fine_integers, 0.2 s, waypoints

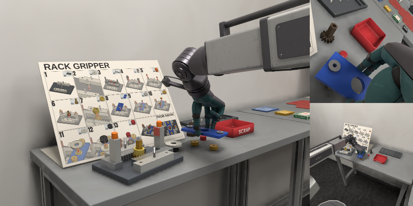R 669 -210 59, 0 0 -100, 8 -100 0, 50, tips 15 14 122, 24 79 123, 7 79 123, -8 29 65, -17 31 56. Camera 165 490 280, 71 -69 -16, -70 -72 -1
66857,-20998,5860,31365,1304,-30,5002,1549,1403,12232,2414,7901,12314,681,7910,12291,-799,2877,6454,-1707,3111,5628

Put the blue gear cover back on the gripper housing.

67081,-18630,9541,31364,1309,-28,3558,1816,4582,11297,2253,6242,12105,571,6138,11825,-815,2904,6348,-1665,3115,5691
